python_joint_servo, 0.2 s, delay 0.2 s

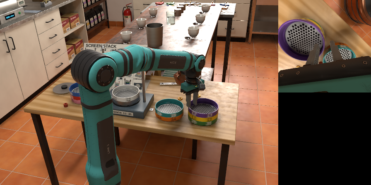R joints 4 -3 113 0 69 -79, 606 -38 121, 0 1 -100, -96 26 0, 30. Base. Camera -422 -680 876, 62 61 -49, 67 -74 -6
arm.servo_j([0.073, -0.051, 1.979, 0.007, 1.212, -1.379])
arm.gripper.move(0.030)
base.move(0.000, 0.000, 0.000)

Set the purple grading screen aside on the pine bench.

arm.servo_j([0.077, -0.045, 1.974, 0.001, 1.208, -1.362])
